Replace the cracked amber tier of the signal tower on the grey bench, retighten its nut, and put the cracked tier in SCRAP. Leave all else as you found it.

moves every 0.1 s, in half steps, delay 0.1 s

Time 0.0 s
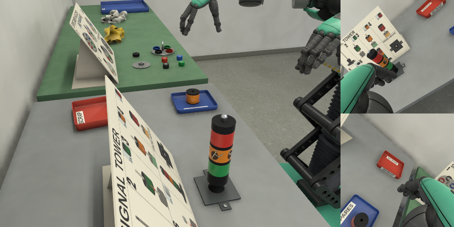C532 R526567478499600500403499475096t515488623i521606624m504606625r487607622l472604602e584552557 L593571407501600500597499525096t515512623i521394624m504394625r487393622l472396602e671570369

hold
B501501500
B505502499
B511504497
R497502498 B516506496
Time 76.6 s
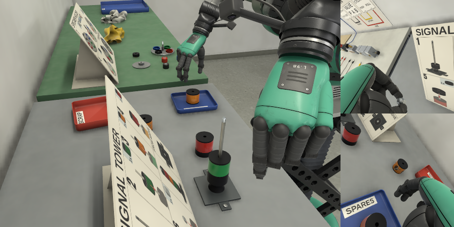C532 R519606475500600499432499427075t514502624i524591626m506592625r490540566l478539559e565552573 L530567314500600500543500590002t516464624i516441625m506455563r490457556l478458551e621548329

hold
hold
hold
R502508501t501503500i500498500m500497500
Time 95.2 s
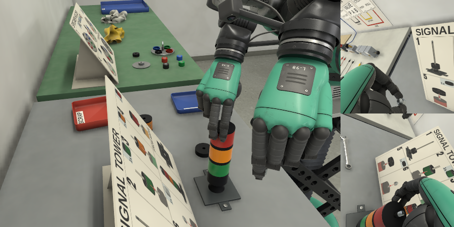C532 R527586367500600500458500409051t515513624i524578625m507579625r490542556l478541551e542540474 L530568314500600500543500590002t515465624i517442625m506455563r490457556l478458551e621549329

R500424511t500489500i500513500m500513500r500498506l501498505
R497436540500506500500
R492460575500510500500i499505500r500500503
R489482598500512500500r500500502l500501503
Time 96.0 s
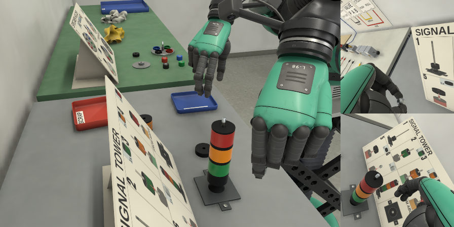C532 R524578396500600499447499415075t515502624i523592625m507592625r490540564l479539559e535532503 L530568314500600500543500590002t516464624i516441625m506455563r490457556l478458551e621549329

R495592540503506499500r500500502
R499600522
R500604509
R501598503
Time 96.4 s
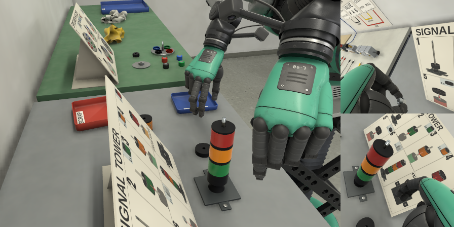C532 R523596402500600500445500417075t515502624i523592625m507592625r490540566l479539559e533537507 L530568314500600500543500590002t516464624i516441625m506455563r490457556l478458551e621549329

R502588501 Lt500490497i502511496
R502566501
R502544501
R502520501
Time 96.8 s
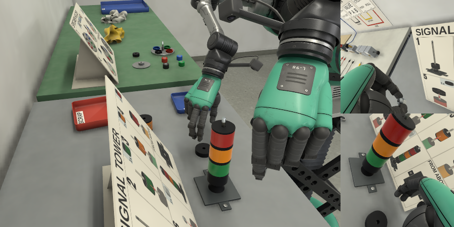C532 R523613402500600500445500417075t515502624i523592625m507592625r490540566l479539559e531545506 L530568314500600500543500590002t516465624i516441625m506455563r490457556l478458551e621549329

hold
hold
R499516502t500505500i500495500m500495500
R499534502
R499550502t500505500m500495500
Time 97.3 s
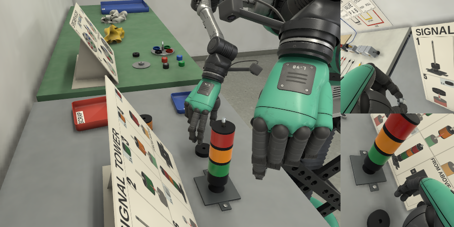C532 R523618402500600500445500417071t515504624i523589625m507589625r490540566l479539559e531548505 L530568314500600500543500590002t516465624i516442625m506455563r490457556l478458551e621549329

R499558502t500505500i500495500m500495500
R499554502t500502500i500499500m500499500
R500540500t500507500i500497500m500497500r500500499l500500499
R502520501t500501500i501500500m500499500r499500500l500500501
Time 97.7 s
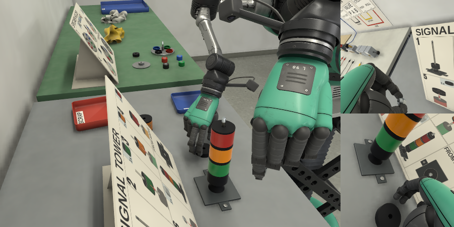C532 R523629402500600500445501417061t515508624i523585625m507585625r490540566l479539559e530554504 L530568314500600500543500590002t516465624i516442625m506455563r490457556l478458551e621549329

R502506501t500506500i500497500m500496500r500500499l501500500
Rt500499500i500499500m500499500r500500501l500500501
R500500500
Rt500502500i500498500m500497500
Rt500504500i500495500m500495500
hold
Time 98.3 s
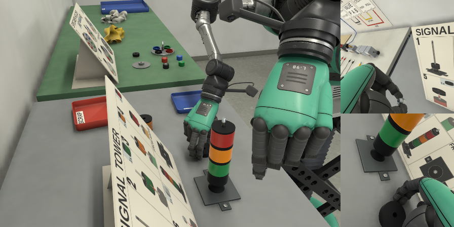C532 R523631402500600500445500417055t515512624i524582625m507582625r490540566l478539560e530555504 L530568314500600500543500590002t516465624i516442625m506455563r490457556l478458551e621549329

Rt500504500i500495500m500495500
Rt500504500i500495500m500495500
Rt500504500i500495500m500495500
Rt500499500i500499500m500499500
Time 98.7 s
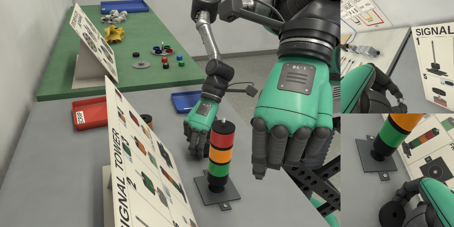C532 R523631402500600500445500417046t515515625i524576626m507576625r490540566l478539560e530555504 L530568314500600500543500590002t516465624i516442625m506455563r490457556l478458551e621549329

Rt500506499i500498499m500498499r500500499l501500499
Rt501512498i499496499m500496499r500500497l501500497
Rt501516497i499494499m500494498 Lt499489496
R500498500t501514498r500500497
R500484500t501514498i500492499m499492498r500500497l501500497
R500462500r500500497
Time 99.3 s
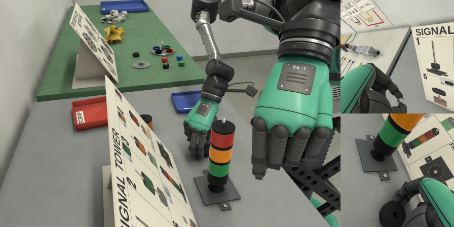C532 R523631402500600500445500417043t515518624i523576625m507576625r490540563l479539557e530555504 L530568314500600500543500590002t514464624i517441625m506455563r490457556l478458551e621549329

R500434500r500500497 Lt502489497
R500412500r500500497l500500498
R500400500
R500394500
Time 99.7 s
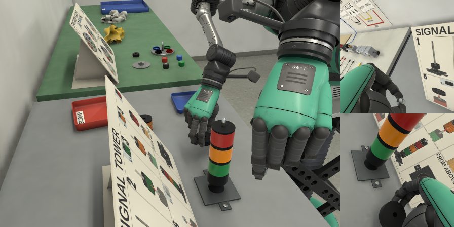C532 R523618402500600500445500417043t515517624i524575625m506575625r491540560l479539554e531548506 L530568314500600500543500590002t514465624i517442625m506455563r490457556l478458551e621549329

R500390500t501515498i499493499r500501498l500501498
R500390500e512446508
R501392494 Le498502499
R502396481500498500500r499501499l500501499
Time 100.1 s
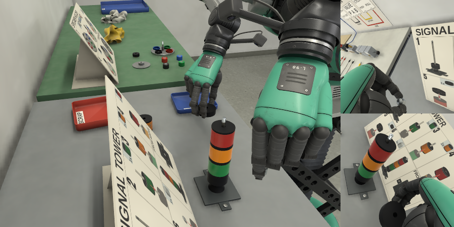C532 R523594402500600500445500417043t515517624i524575625m506575625r491540558l479540552e533537508 L530568314500600500543500590002t514465624i517442625m506455563r490457556l478458551e621549329

R505412456500494500500
R508426429500490500500
R513456409500488500500t500515497r500502499l500501500
R513480398500488500500 Lt503489496
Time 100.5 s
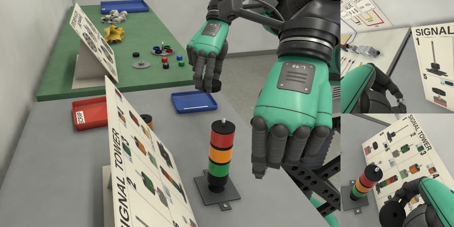C532 R524574393500600500448500414043t515517624i524575625m506575625r490541557l478541551e536531499 L530567314500600500543500590002t514465624i517442625m506455563r490457556l478458551e621549329

R513496398500488500500
R511504408497488501500
R506516437497492501500
R503524469497496501500
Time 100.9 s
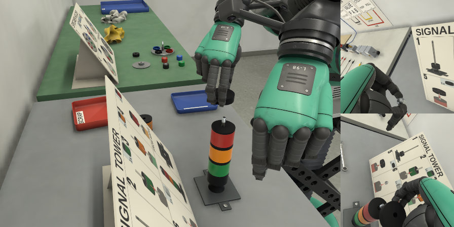C532 R527572372501600501457501410043t515517624i524575625m506575625r490543556l478542551e542533478 L530568314500600500543500590002t516464624i517441625m506455563r490457556l478458551e621549329

R500518489
hold
hold
hold
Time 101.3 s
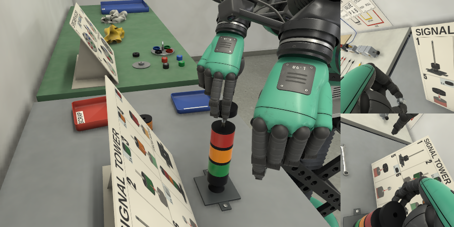C532 R527575367500600500459500409043t515517624i524575625m506575625r490543556l478542551e544536474 L530568314500600500543500590002t516464624i517441625m506455563r490457556l478458551e621549329

R503510499
R503520499
R502522501
R500516500
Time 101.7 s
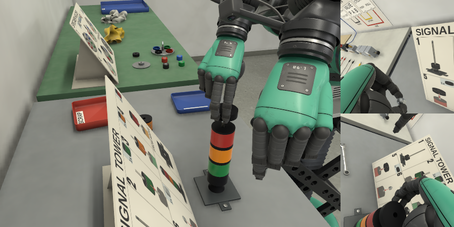C532 R528578367500600500459500409043t515517624i524575625m506575625r490543556l478542551e543537474 L530568314500600500543500590002t516464624i517441625m506455563r490457556l478458551e621549329

R500510500
hold
hold
hold
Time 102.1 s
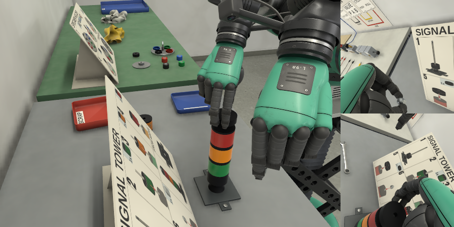C532 R528580367500600500458500409043t514517624i524575625m506575625r490543556l478542551e543538474 L530568314500600500543500590002t516464624i517441625m506455563r490457556l478458551e621549329

R500508500
R500518500
R502522501
R502524501
hold
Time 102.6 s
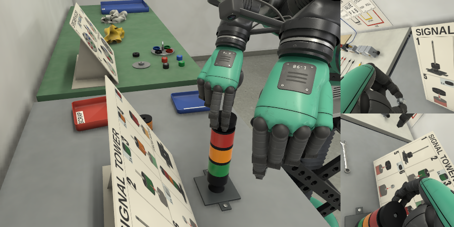C532 R528583367500600500458500409043t514518624i524575625m506575625r490543556l478542551e542539474 L530567314500600500543500590002t516464624i517441625m506455563r490457556l478458551e621549329

R500504500t502514498i498493499m501493499
hold
hold
R500502500t502511499i499495500m500495499
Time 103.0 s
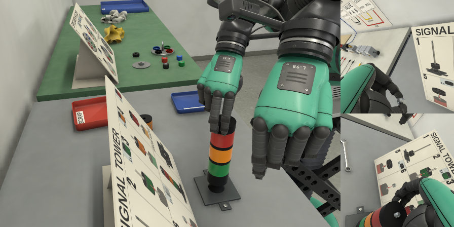C532 R528585367500600499458499409043t514517624i523575625m506575625r490543556l478542551e542539475 L530567314500600500543500590002t516464624i517441625m506455563r490457556l478458551e621549329

R500500500t501504500i500498500m500498500
R500498500t500499500i500501500m500501500
R500496500t500499500i500501500
R499482502t500498500i500502500m500502500 Lt501490497
R498466505t500498500i500503500m500502500 L501498503
R484456521500506500500t500495500i500506500m500506500r500499501l500499501 L500498515500496500500
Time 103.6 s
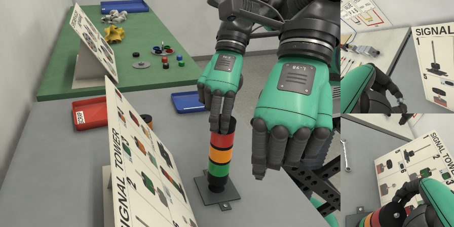C532 R528583367500600500459500409047t514515624i523577625m506577625r490543556l478542551e542539474 L530568314500600500543500590002t516464624i517441625m506455563r490457556l478458551e621549329

R468460541500510500500t501490500i500511500m500511500r500497503l500500503 L499500530500492500500
R454486563500516500500t501488500i500512500m500513500r500498506l500499504 L497502556500490500500
R442514579500520500500r500499504l501497504 L497502575500484500500
R437526586502520501500r500500503l501498505e475496574 L495502588501480498500
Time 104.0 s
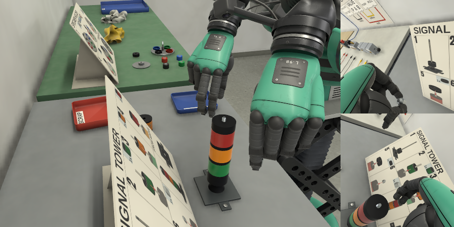C532 R520577377500600499450499413070t515504624i523589626m506589625r490540560l478541554e538535486 L530568322500600500537500593002t516465624i517442625m506455563r490457556l478458551e618546329

R438528584503520499500i500502500r500500502e481496571 L497504595501480498500
R439528582501522498500r500500502 L498504598500480500500
R439526582500522500500r500500502l500500502 L497504599502480501500
R439528582502522501500r500500502 L497506599503478499500
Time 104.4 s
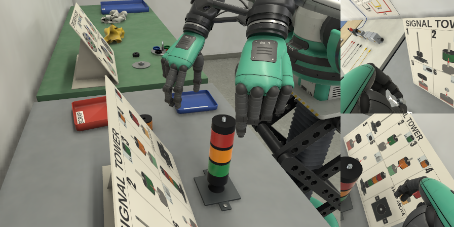C532 R507582394500600500438500421075t515501624i523592625m506592625r490540563l479539558e535535498 L529569340499600499524501597002t516465624i517442625m506455563r490457556l478458551e611540331

R437528581502522501500r500500502 L496504597501478498500
R436528583500520500500r500500502 L496514586501482498500e446456533
R439530582500520500500 L498524573503486499500e457460531
R442538579503520499500 L499528546503490499500e475472522
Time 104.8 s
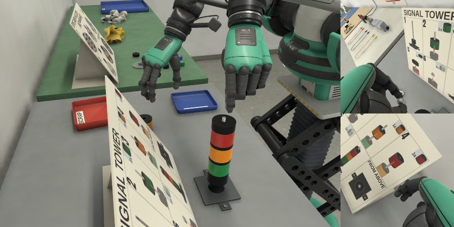C532 R493588412500600499426499432075t515501624i523592626m506592625r490540565l478539560e533537511 L528571361500600499509501600002t516465624i517442625m506455563r490457556l478458551e599531337

R447546573503520499500 L501526518e489488510
R455560561500516500500 L501516503
R464566545499512502500 L501506498
R480558526
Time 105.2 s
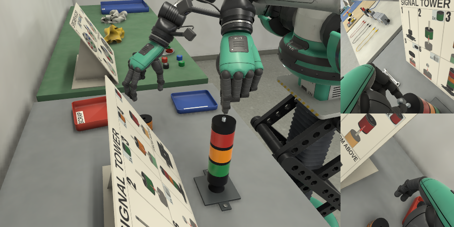C532 R481599427500600500418500443076t515501624i523592626m506592625r490540566l478539560e532541521 L528576367500600500504500600002t516465624i517442625m506455563r490457556l478458551e595527339

R492542512500504500500
R499520502500502500500
R502506501
hold
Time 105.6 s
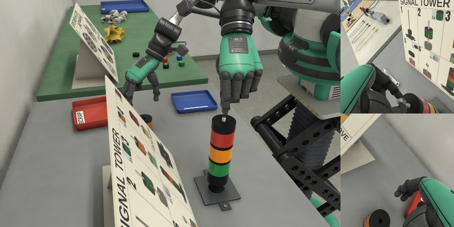C532 R478608431500600500416500446076t515501624i523592626m506592625r490540566l478539560e532546522 L528576367500600500504500600002t516465624i517442625m506455563r490457556l478458551e595527339

hold
R499516502t500504500i500498500m500497500 L500512500
R499536502t500506500i500496500m500495500 L500524500
R500554500i500496500m500495500 L500526500
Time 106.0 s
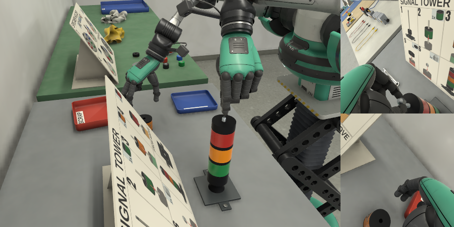C532 R478610431500600500416500446075t515502624i523592625m506591625r490540566l478539560e532546522 L528577367500600500504500600002t516465624i517442625m506455563r490457556l478458551e595528339

R500560500t500505500i500496500m500495500 L500520500500502500500
R499556502t500504500i500496500m500496500 L502510501500512500500
R502542501t500501500i501500500m500499500e497514492 L500502500499528502500
R501522498t500505500i500498500m500498500r500500499l500500499 L500502500500550500500
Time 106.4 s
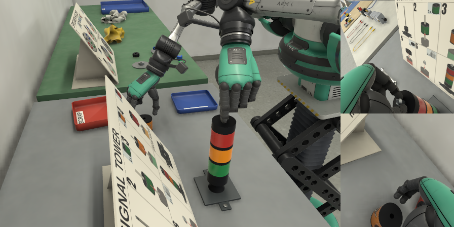C532 R478623432500600500416500446061t515509624i523586625m506585625r490540566l478539560e531552520 L528581367500600500511500599002t516465624i517442625m506455563r490457556l478458551e597530337

Rt500501500i500498500m500499500r500500501l501500500 L501502498500568500500e554530472
Rt500503500i500498500m500498500r499500500 L501500498500588500500
Rt500499500i500498500m500499500r500500501 L500500500500602500500
L500502500500606500500
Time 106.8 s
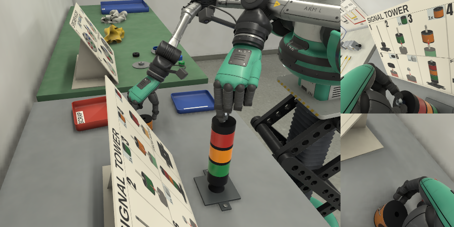C532 R478625431500600500416500446058t515511624i524584625m506583625r490540566l479539560e531552520 L528581367501600500562499578002t516465624i517442625m506455563r490457556l478458551e611541331

L500502500499608502500
L500500500499610502500
L500500500500608500500
L500502500500608500500
